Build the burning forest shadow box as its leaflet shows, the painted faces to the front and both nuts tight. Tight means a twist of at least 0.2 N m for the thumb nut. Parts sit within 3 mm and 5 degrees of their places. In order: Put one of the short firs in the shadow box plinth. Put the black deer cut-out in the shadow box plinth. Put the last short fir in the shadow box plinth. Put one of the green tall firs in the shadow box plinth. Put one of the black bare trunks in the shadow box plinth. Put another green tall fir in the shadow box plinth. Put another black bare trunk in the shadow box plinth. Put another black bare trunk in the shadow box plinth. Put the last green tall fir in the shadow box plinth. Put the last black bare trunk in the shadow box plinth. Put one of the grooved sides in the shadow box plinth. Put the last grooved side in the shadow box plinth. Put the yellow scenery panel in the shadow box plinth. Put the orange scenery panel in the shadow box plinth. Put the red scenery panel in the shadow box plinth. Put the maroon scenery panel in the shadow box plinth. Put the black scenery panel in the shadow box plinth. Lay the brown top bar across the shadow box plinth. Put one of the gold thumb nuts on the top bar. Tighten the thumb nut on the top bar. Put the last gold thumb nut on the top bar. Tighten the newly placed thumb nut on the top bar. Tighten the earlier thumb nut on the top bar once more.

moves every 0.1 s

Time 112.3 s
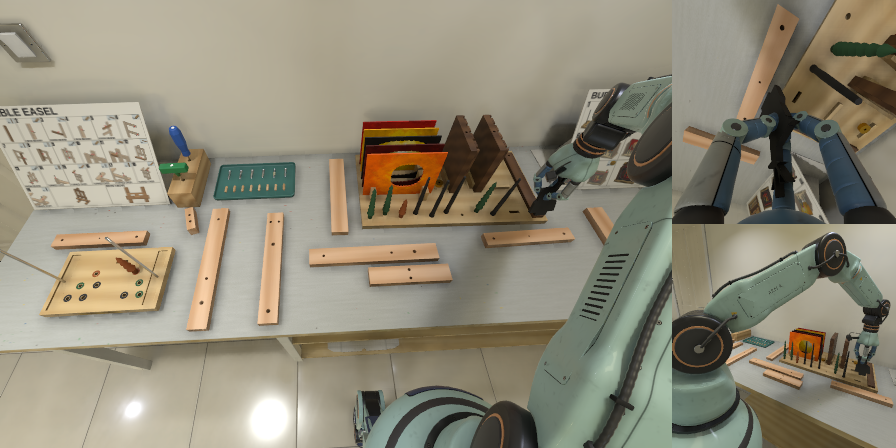C557 R637646366500600501498499600000t500491645i506501645m495502646e593549301

R492486462t500513492i482491487m521489485
R487489465500500500500t500515491i480490485m523488483
R480491468501500501500t500516491i479490485m524488482
R471493475502500501500t500513492i482491487m521489485
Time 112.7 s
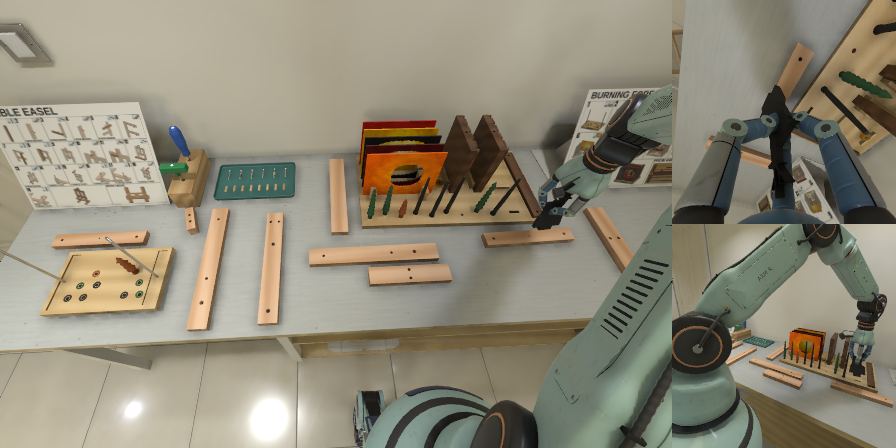C557 R631642353500600502498498600000t500491645i506501645m495502646e588534291

R465495481502500501500t500515491i480490485m522488483
R461496485503500502500t500513492i482491487m521489485
R459497486503500502500t500515491i480490485m522488483
R457498486503500502500i479490485m523488482
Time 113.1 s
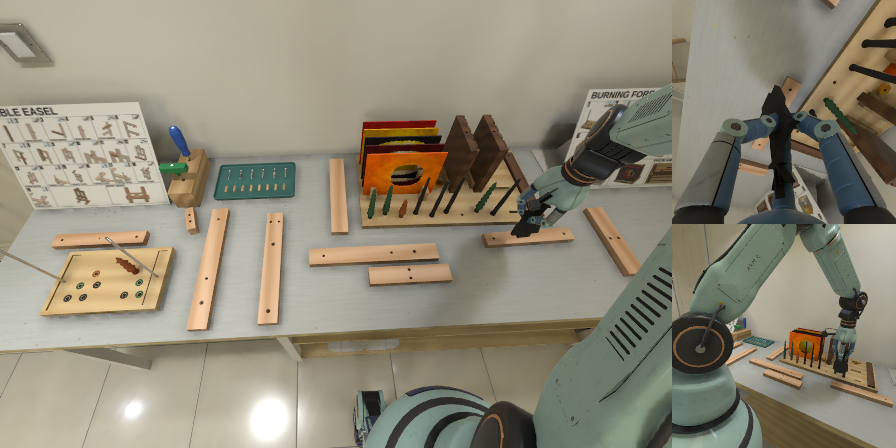C557 R613640345498600507498493600000t500491645i506501645m495502646e579524284

R458498486503500502500t500514492i481491486m521489484
R459497485503500502500t500515491i479490485m523488482
R459497484504500502500
R458498485504500502500
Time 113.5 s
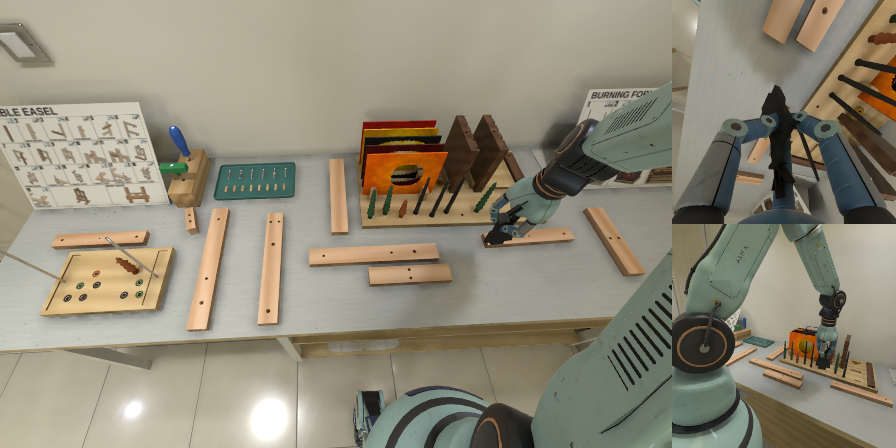C557 R594639339497599513498487599000t500491645i506501645m495502646e570517276

R459499486503500502500t500514492i481491486m521489484
R460499487503500502500t500512494i483492489m519490487
R459498487504500502500t500510494i485493490m517491488
R460498486504500502500t500512493i483492488m519490486
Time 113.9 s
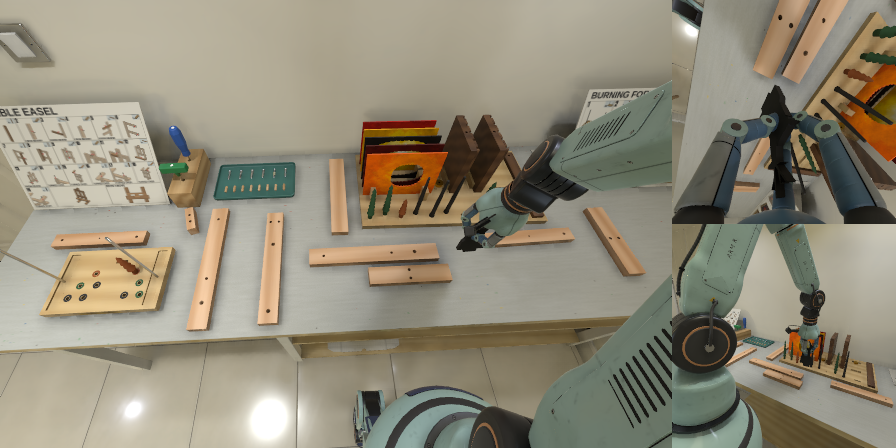C557 R576639333495598519499481598000t500491645i506501645m495502646e562512269

R459498484503500502500t500511494i485493490m518491488
R459498486503500502500t500512493i483492488m519490486
R458498488504499503500t500514492i481491486m521489484
R457498488504499503500t500516491i479490484m523488482
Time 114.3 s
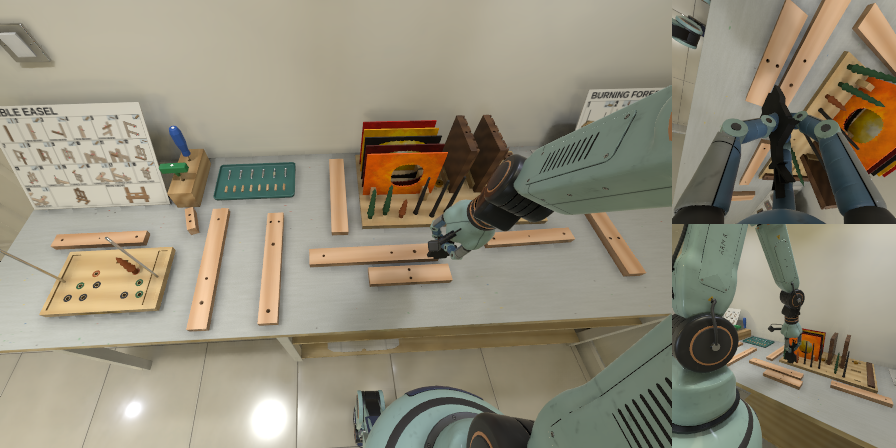C557 R558638328492597524499476597000t500491645i506501645m495502646e556509261

R457499488503500502500
R456498488503500502500
R457497489
R458498490
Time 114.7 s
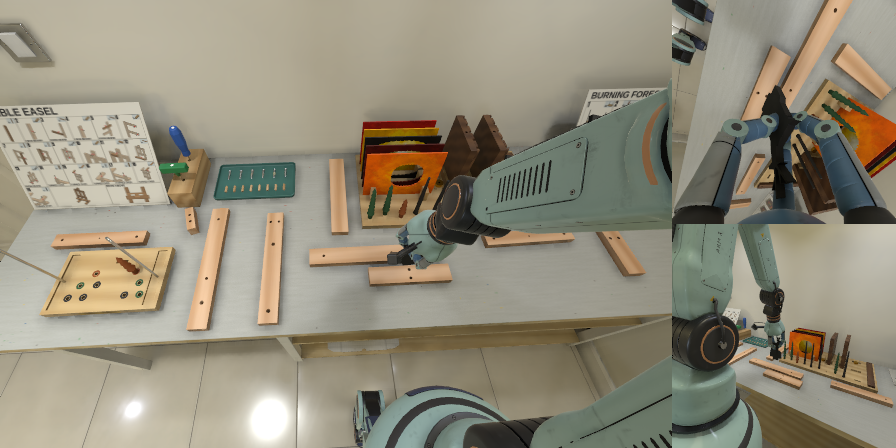C557 R540637323491596528499472596000t500492645i506501645m495502646e552507255

R458499491
R456499493
R455499494
R455499494
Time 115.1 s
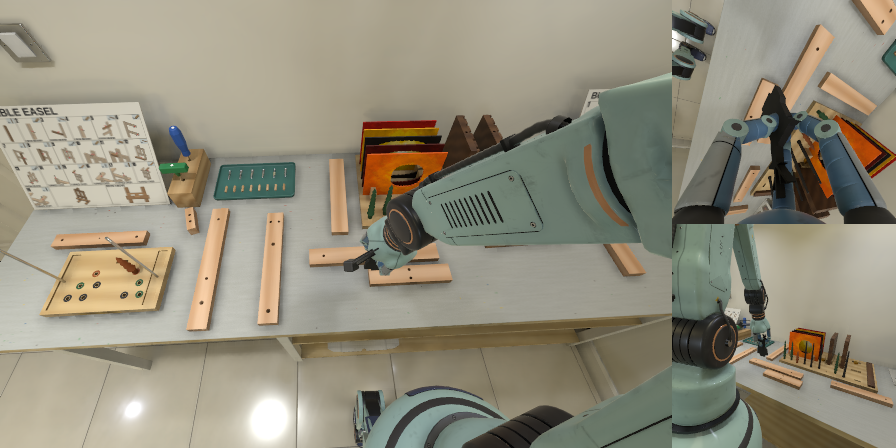C557 R521637320491596527499472596000t500492645i506501645m495502646e549507255

R455500494
R455501493
R455502493
R455502493
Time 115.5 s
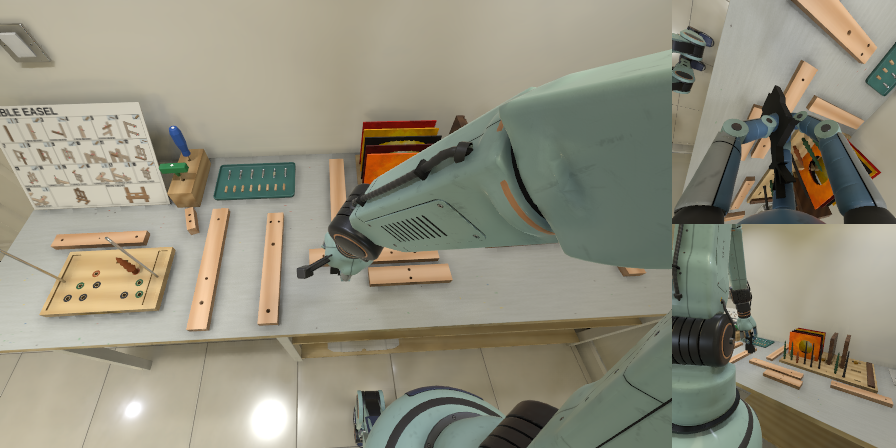C557 R504637317491596527499472596000t500492645i506501645m495502646e542508258

R455501493
R456501494
R456502495t500513492i482491487m521489485
R457502495t500514491i480490485m522488483
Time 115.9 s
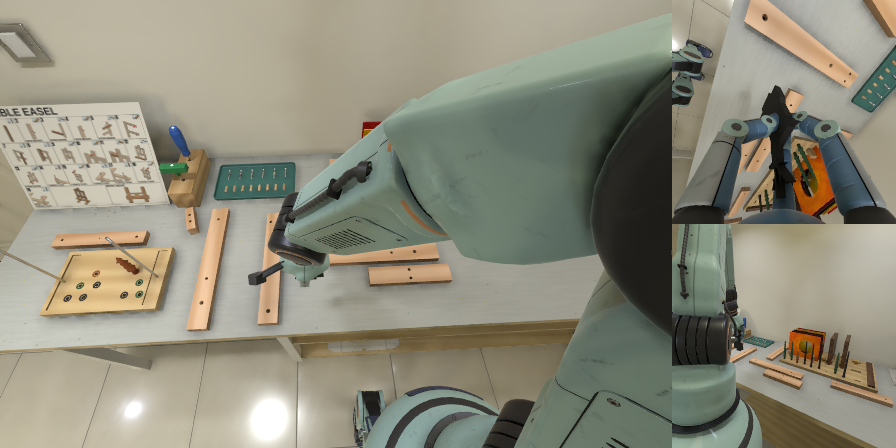C557 R482638315491596527499472596000t500492645i506501645m495502646e533511261

R456501494t500513492i482491487m521489485
R455500493t500510494i485493490m517491488
R455499493t500511494i484493490m518491488
R456498493t500510494i485493490m517491488
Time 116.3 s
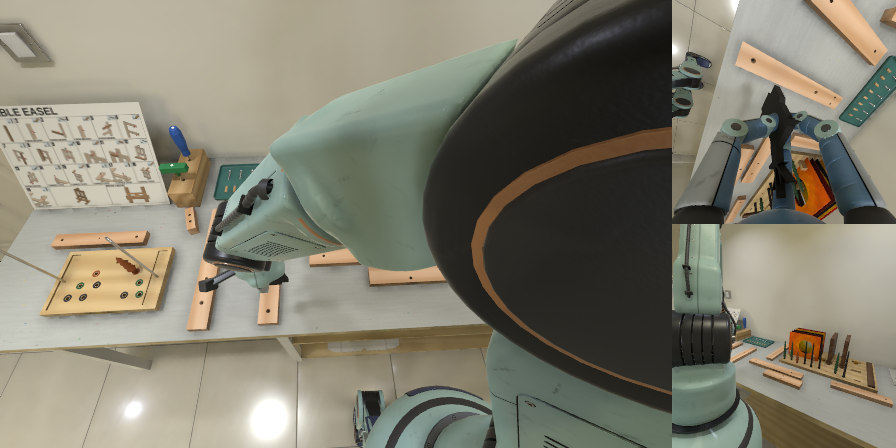C557 R463637312491596527499472596000t500491645i506501645m495502646e523515264

R456498494
R457499495
R458500495
R460501495
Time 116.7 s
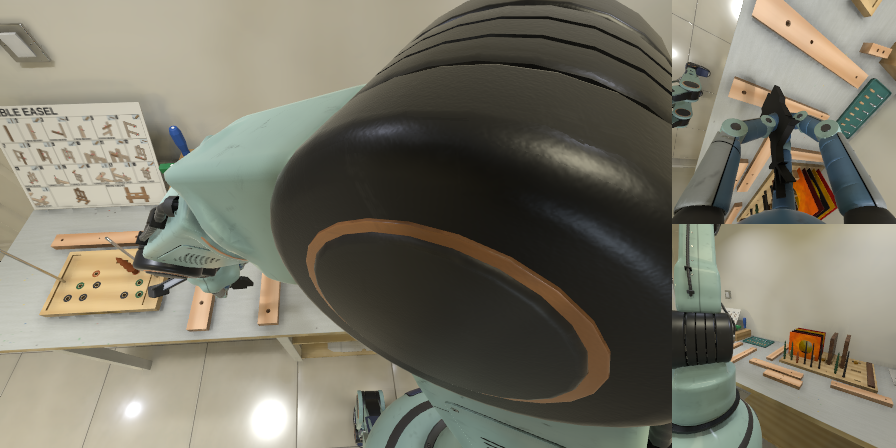C557 R444637309491596527499473596000t500491645i506501645m495502646e511520264

R462501495
R466500495
R473499496
R480500497
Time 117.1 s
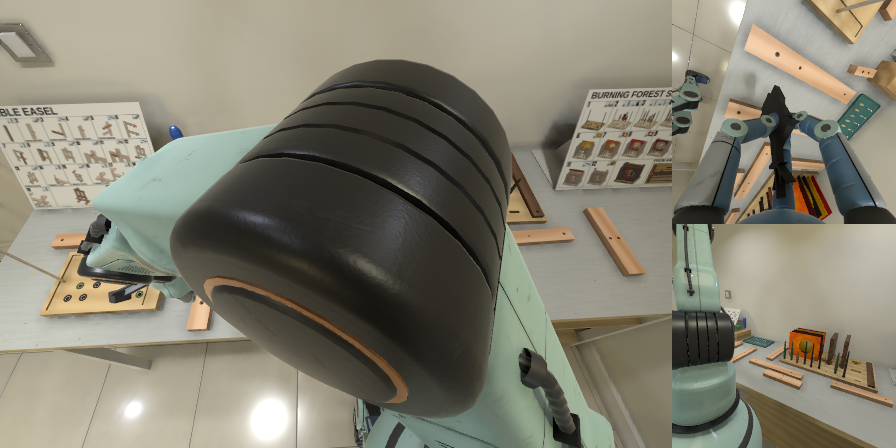C557 R431637308491596527499473596000t500491645i506501645m495502646e503525265

R486500498
R493500499
R498500499
hold
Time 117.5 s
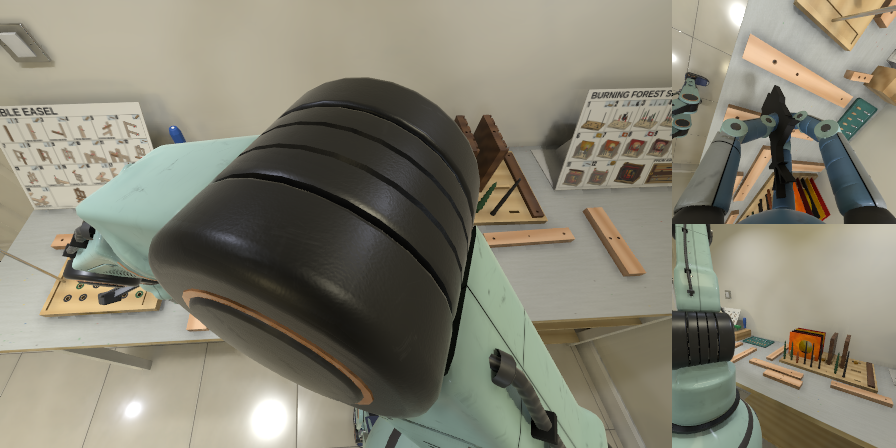C557 R428637307490596527499473596000t500491645i506501645m495502646e500527265

hold
hold
B500502500
B499506500
B499511500
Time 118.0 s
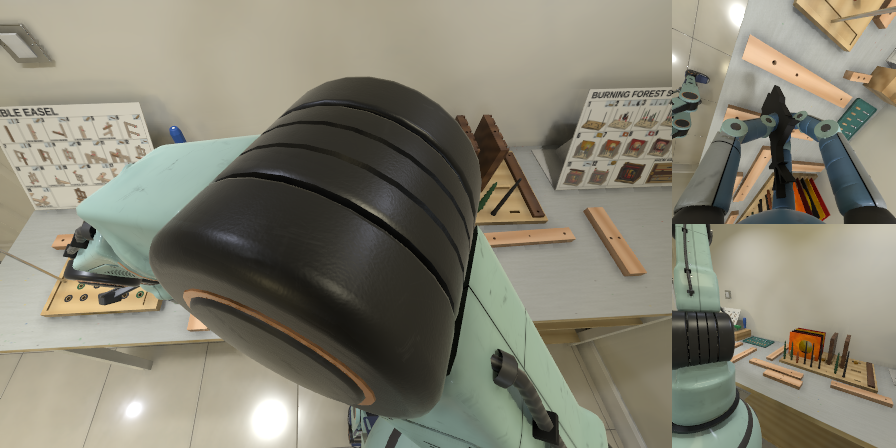C557 R428637307490596527499473596000t500491645i506501645m495502646e500527264

B499515500
B498518500
B498522500
B498526501
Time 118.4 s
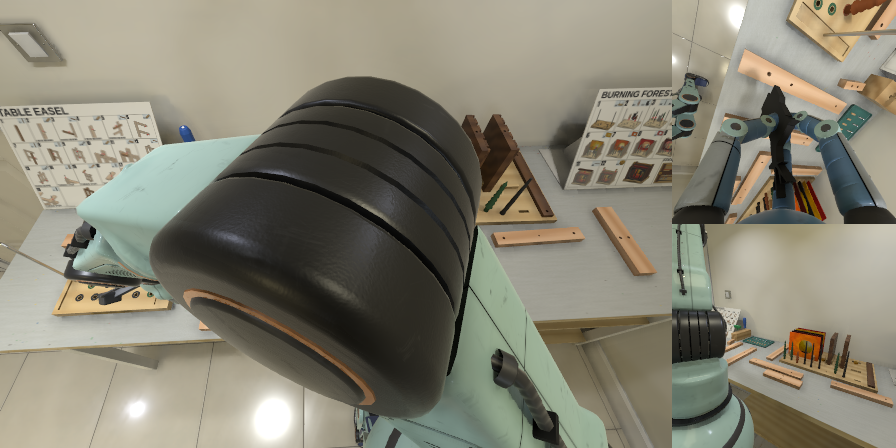C557 R428637307490596527499473596000t500491645i506501645m495502646e499527264

B497529501
B497531500
B497534500
B497535500
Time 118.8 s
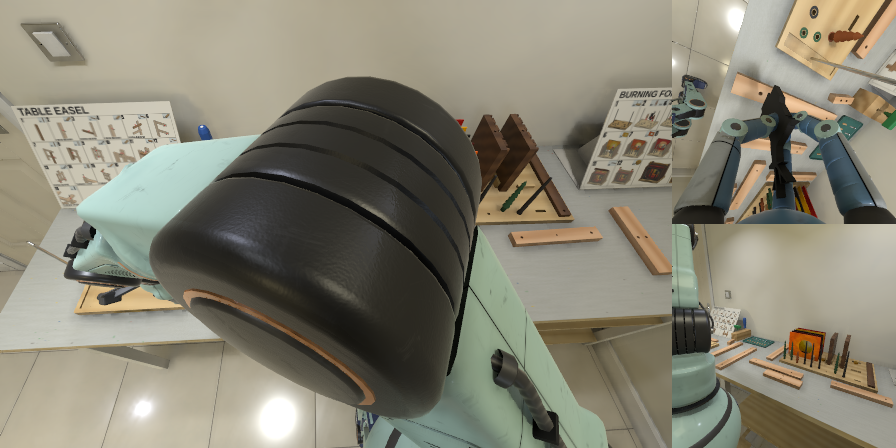C557 R428637307490596527499473596000t500491645i506501645m495502646e500527265

B496536501
B496538501
B496538500
B497537500
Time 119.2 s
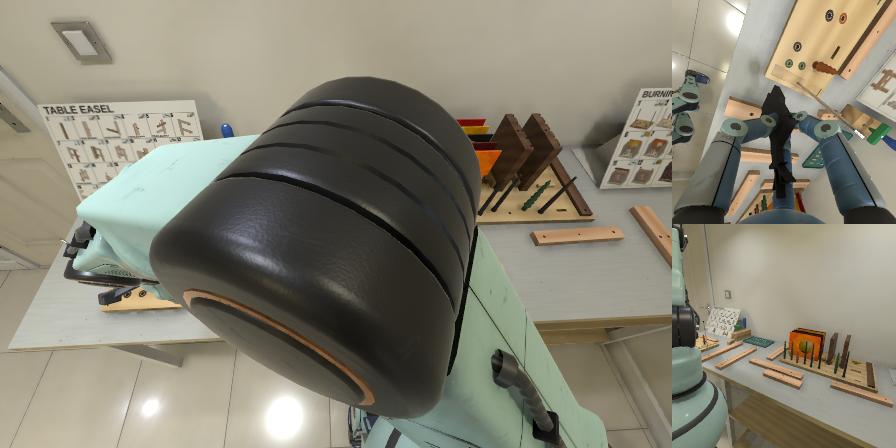C557 R428637307490596527499472596000t500491645i506501645m495502646e501527265

B497537500
B497537501
B497534501
B497533500
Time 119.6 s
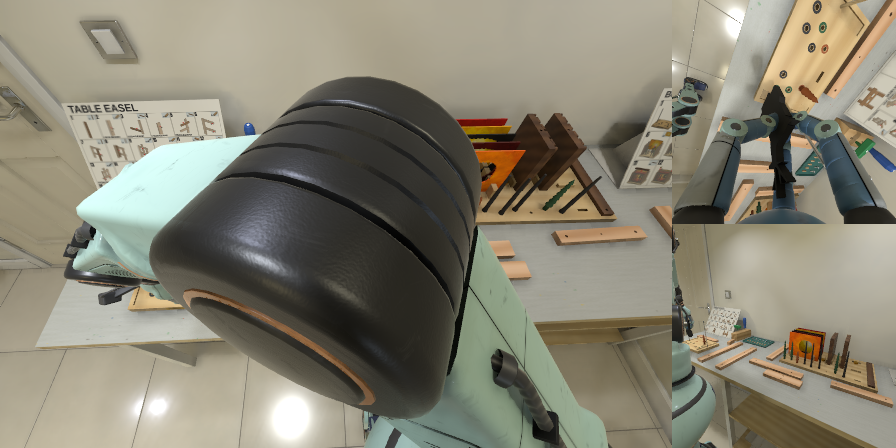C557 R428637307490596527499473596000t500491645i506501645m495502646e501527264

B497531500
B497527500
B497524500
B498521500
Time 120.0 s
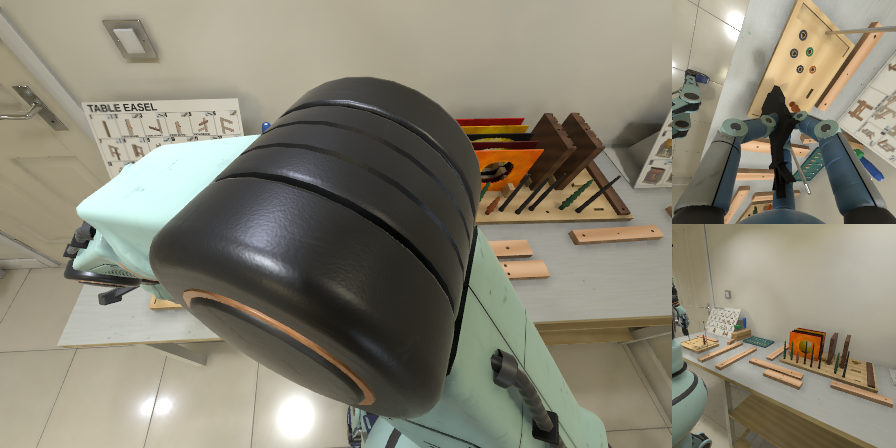C557 R428637307490596527499473596000t500491645i506501645m495502646e501527264

B499517501
B499512501
B499508500
B499504500
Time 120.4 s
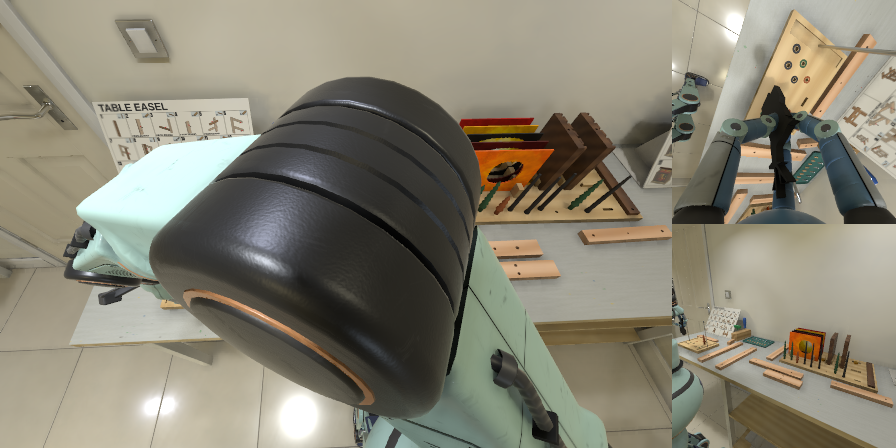C557 R428637307490596527499473596000t500491645i506501645m495502646e500527264

hold
hold
hold
hold
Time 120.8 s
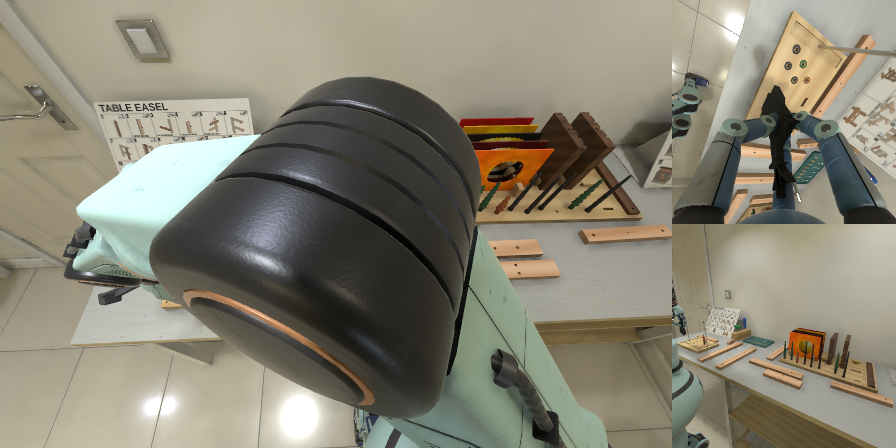C557 R428637307490596527499473596000t500491645i506501645m495502646e500527264

hold
hold
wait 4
R500500503
R500500508
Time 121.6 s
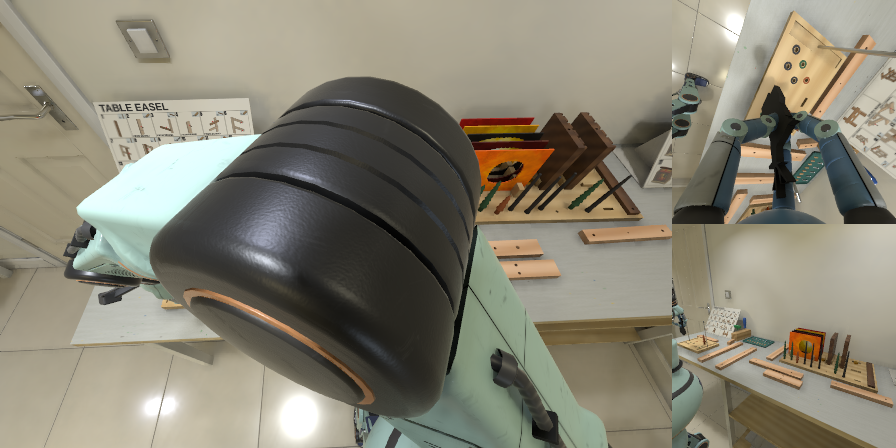C557 R428637308490596527499473596000t500491645i506501645m495502646e500527265

R499501513
R499502518
R499504523500501501500
R499504527
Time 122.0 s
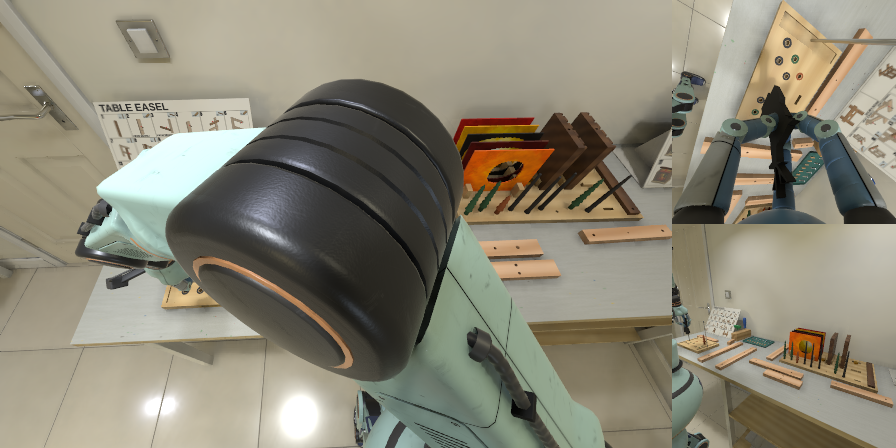C557 R428638315490596527500473596000t500491645i506501645m495502646e499529268

R499504531
R499505532
R499505531500501501500
R499505530
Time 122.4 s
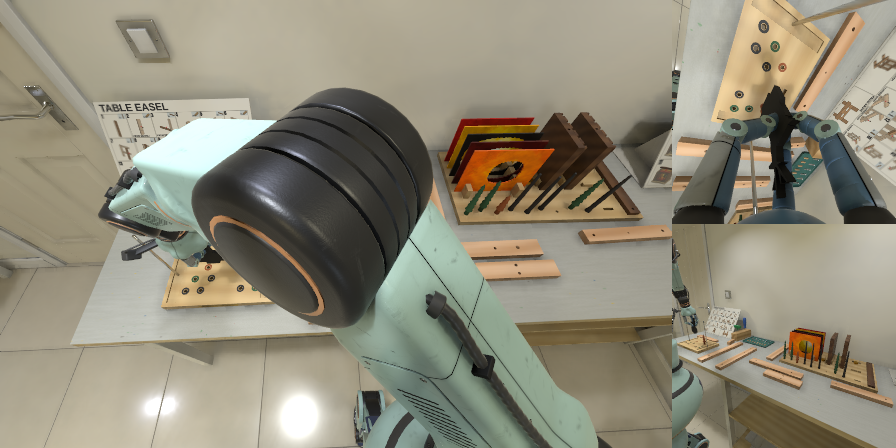C557 R427640329490596527501473596000t500491645i506501645m495502646e498534275

R499507528
R499511525
R499516519
R500521514
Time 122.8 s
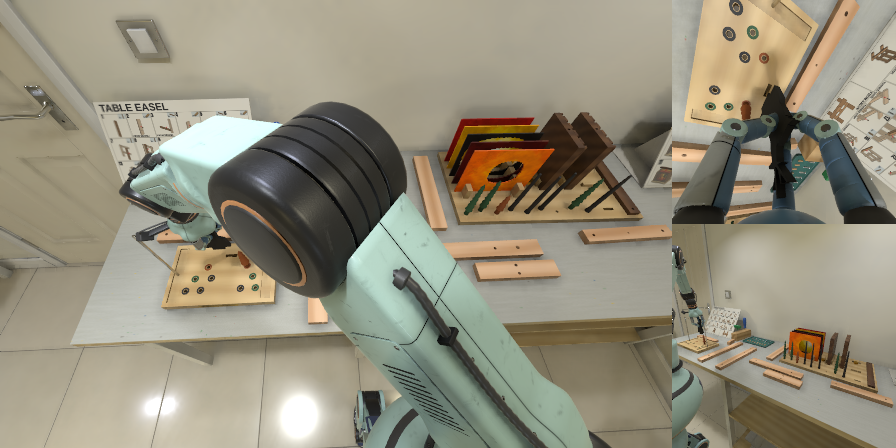C557 R427644338489596527501473596000t500491645i506501645m495502646e496541281

R501525509
R501526506
R501524503
R501520502
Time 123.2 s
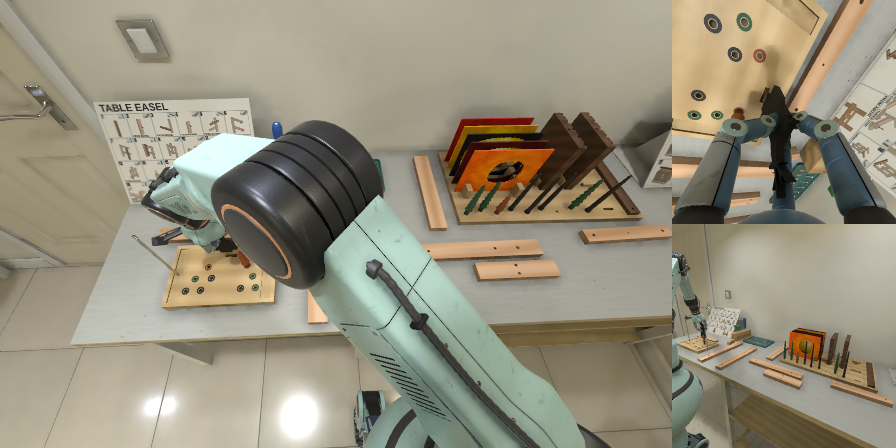C557 R427656342489596527501473596000t500491645i506501645m495502646e493547284

R501514502
R501509502
R501505501
hold
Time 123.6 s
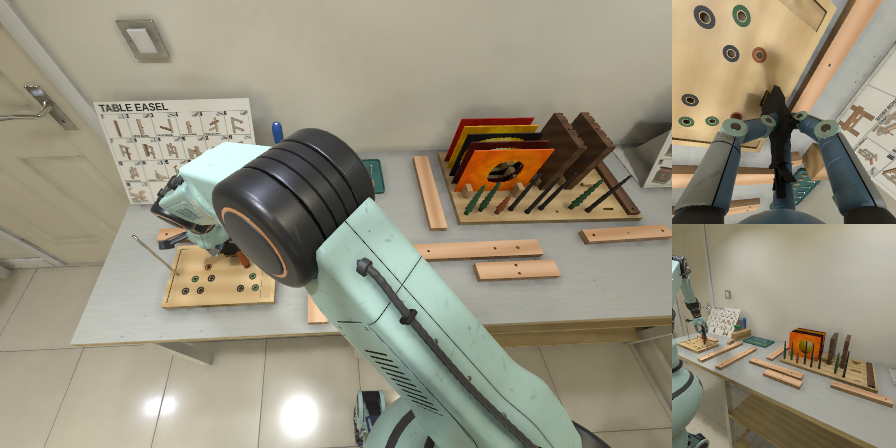C557 R428660343489596527501473596000t500491645i506501645m495502646e492549286

hold
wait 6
R501501499500501500500
R501502498
R500502499500501500500
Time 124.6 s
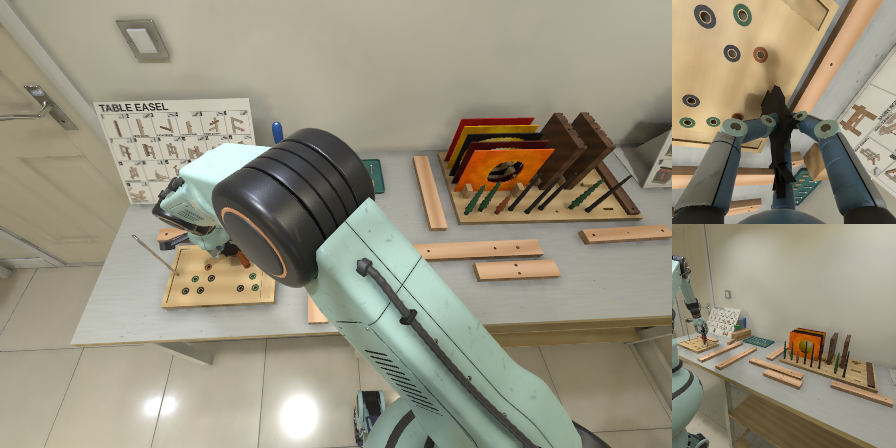C557 R428661342489596527502473596000t500491645i506501645m495502646e492549285

R500502500
hold
hold
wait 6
R500501499
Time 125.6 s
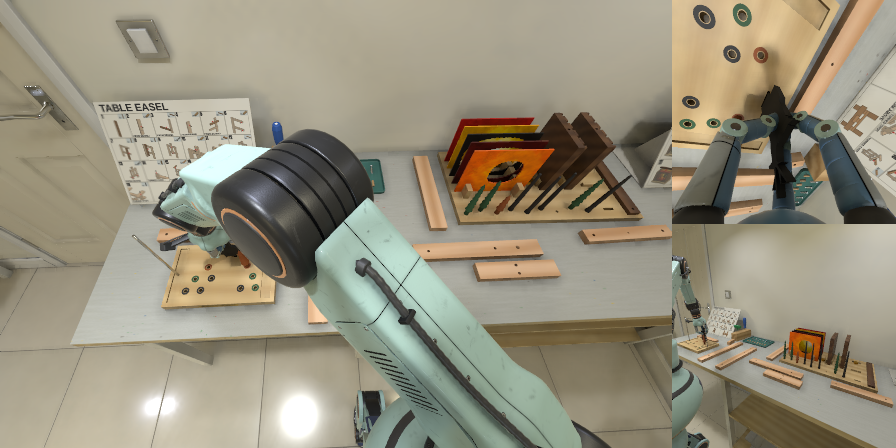C557 R428661342489596527503473596000t500491645i506501645m495502646e492549286

R500502499
R500503500
R500503500
R500502500
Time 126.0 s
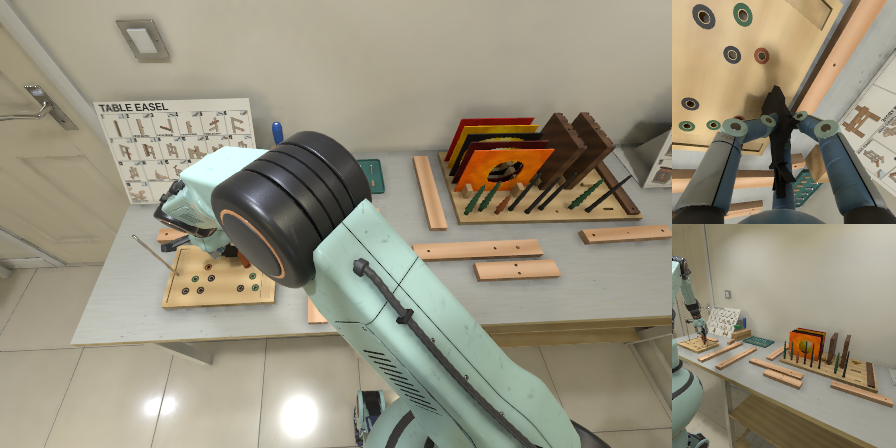C557 R428663342490596527503473596000t500491645i506501645m495502646e492550286

R500502500
R500503500
R500503500
R500502500
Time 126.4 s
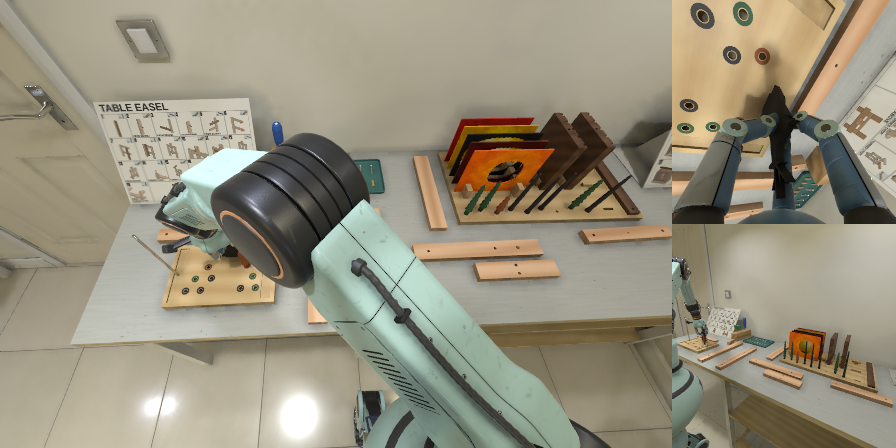C557 R428664342490596527503473596000t500491645i506501645m495502646e491551286

R500502499
R500502499
R500502500
hold
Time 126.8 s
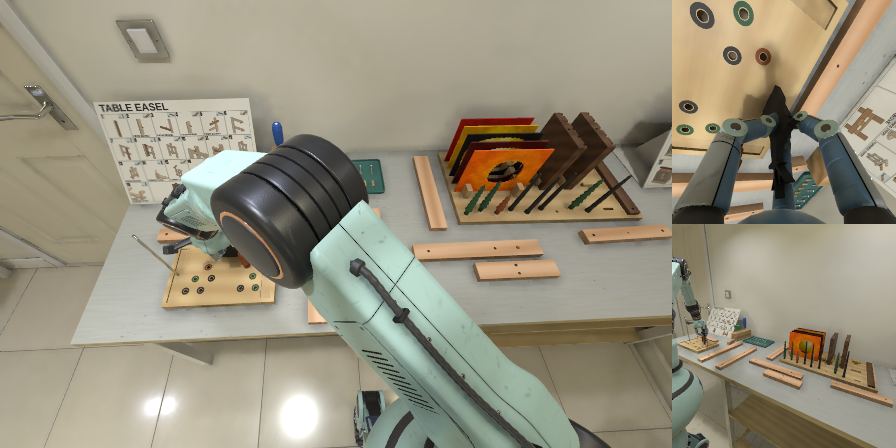C557 R428665342490596527503473596000t500491645i506501645m495502646e491551286

R499502500
R499503500
R500503500
R500502500
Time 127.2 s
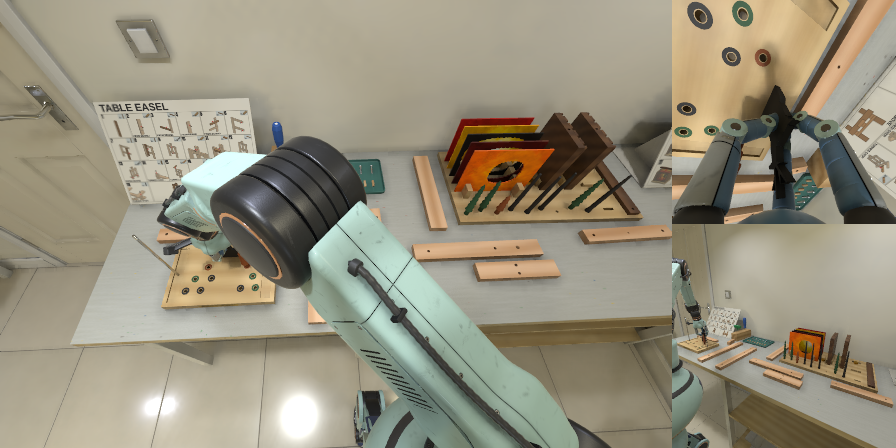C557 R428666342489596527503473596000t500491645i506501645m495502646e491552286

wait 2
Rt500513493i482491487m520489485
Rt500515492i480490485m522488483
Rt500515491i479490484m523487482
Rt500515491
hold
Rt500509495i487493491m515492490
R500500500t500502500i498499499m503498499
R500499500t500498500i501501500m499501500
Rt500496500i503502500m497502500
R500499500t500499499i500500499m500500499
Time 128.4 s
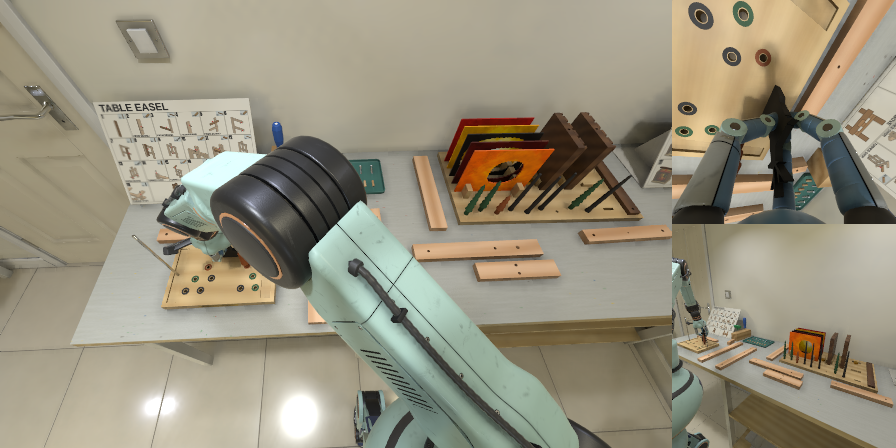C557 R428665342490596527503473596001t500490645i508503645m493504647e491552286

Rt500498500i501501500m499500500
Rt500486501i511507501m487507500
Rt500474501i520513501m478513500
Rt500468500i519512501
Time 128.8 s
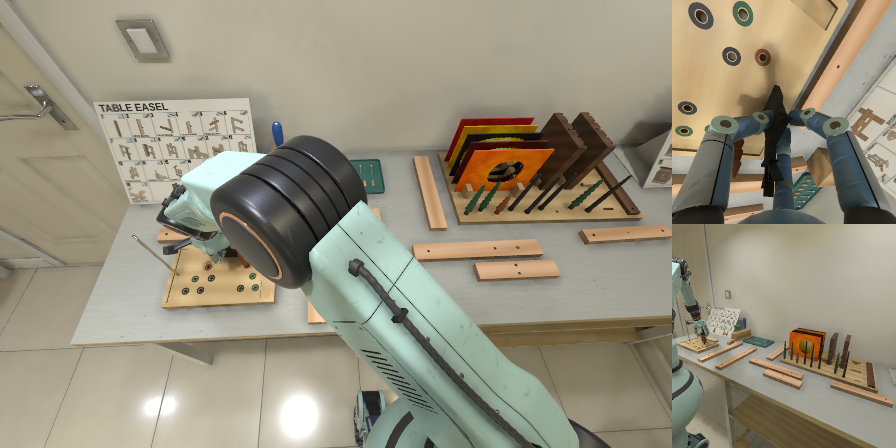C557 R428665342489596527503473596023t500479645i516508646m484509646e491551286

Rt500475500
Rt500497501
Rt500507501
Rt500509501i501501500
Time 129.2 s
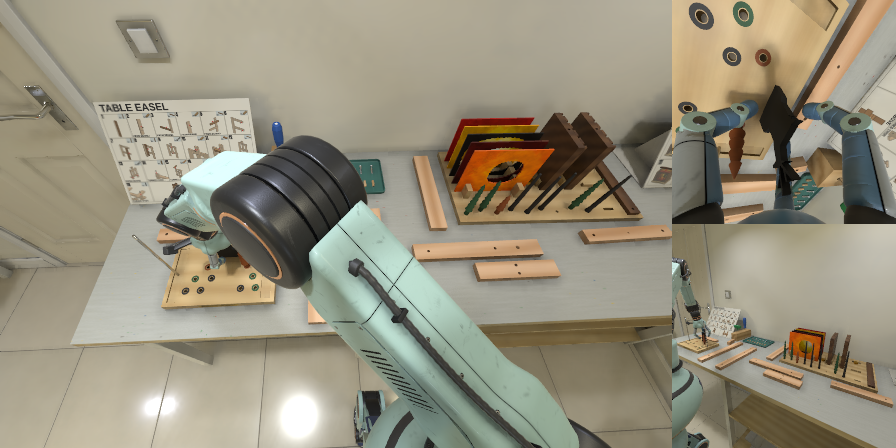C557 R428665342490596527503473596054t500461646i529516646m471517646e491552286

hold
hold
Rt500501500
hold
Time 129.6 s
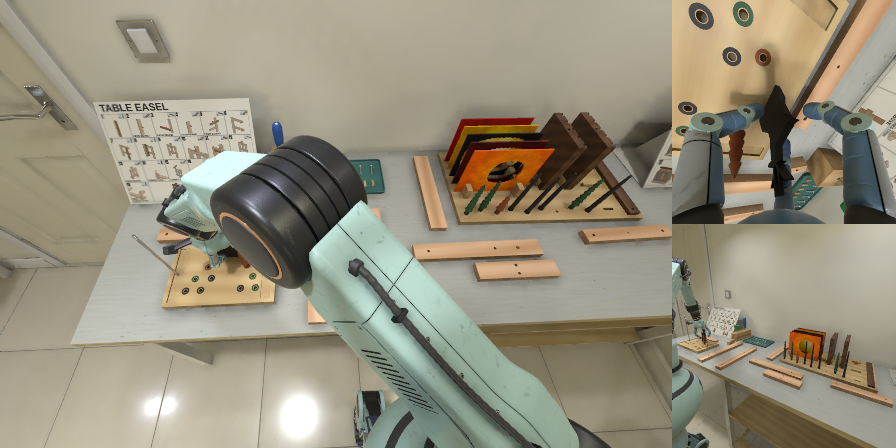C557 R428665342490596527503473596052t500466646i529517646m471517647e491552286

hold
hold
hold
hold
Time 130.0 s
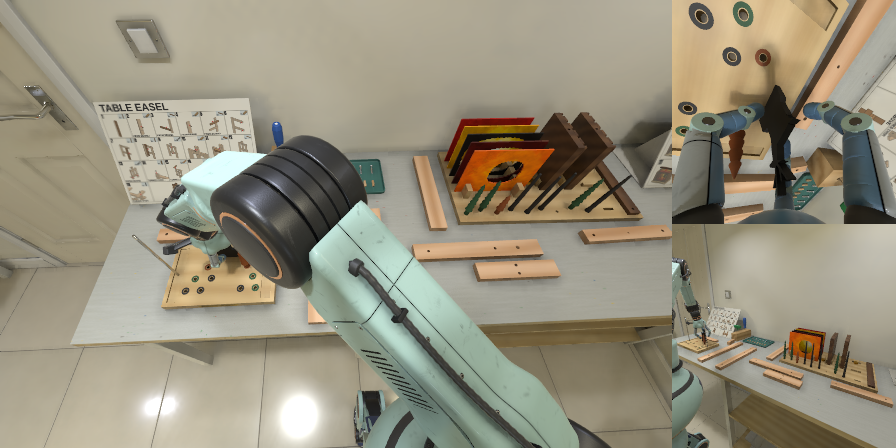C557 R428665342489596527503473596051t500466646i529517646m471517647e491552286

hold
hold
hold
hold
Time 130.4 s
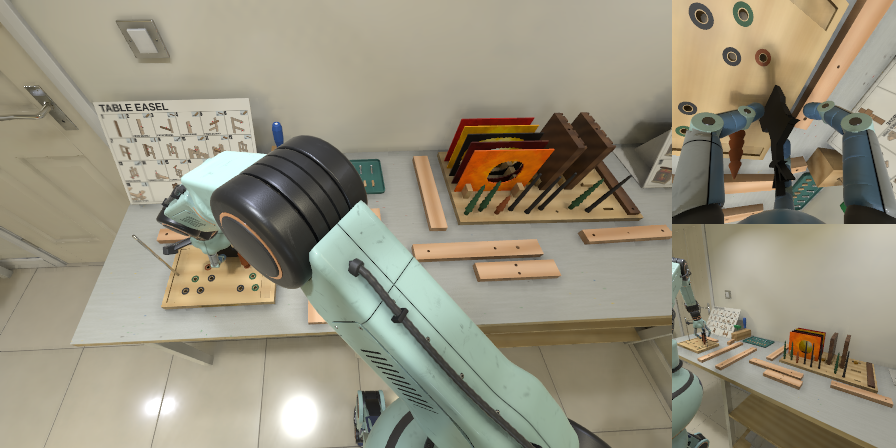C557 R428665342489596527503473596051t500466646i529517646m471517647e491552286

hold
hold
R500494500
R500486501
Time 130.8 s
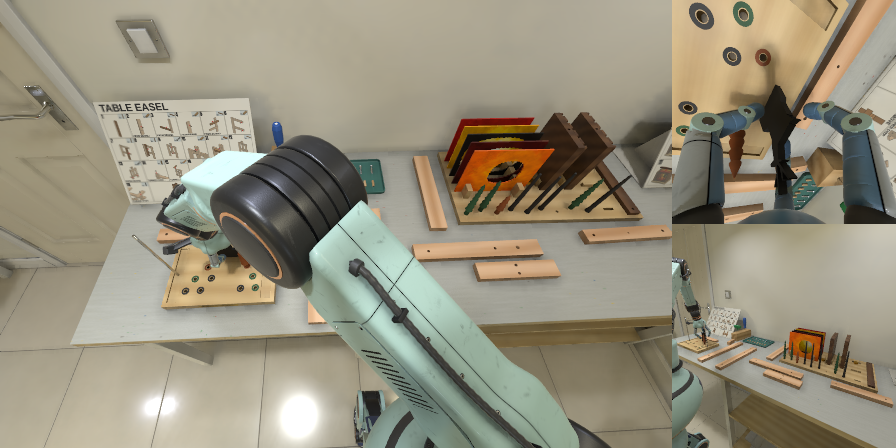C557 R428664342490596527503473596051t500466646i529517646m471517647e491551286

R500477501
R500471501499500499500
R499464498497499497500
R499461494494498494500
